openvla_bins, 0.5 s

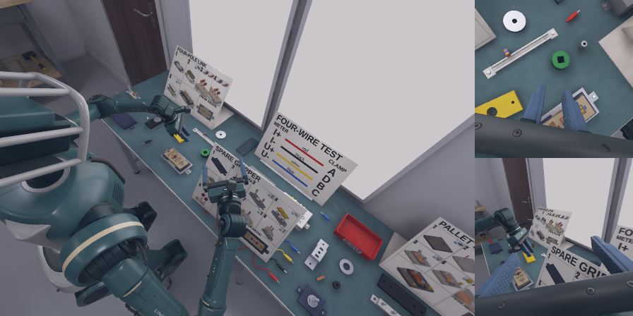R -47 25 746, -16 -77 62, 98 -19 2, 110. L -239 -102 1063, 36 54 76, 1 81 -58, 26. Base. Camera 953, 9 -58 -81

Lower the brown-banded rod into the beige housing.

128 128 128 128 128 128 255 128 128 128 128 128 128 60 133 114 133
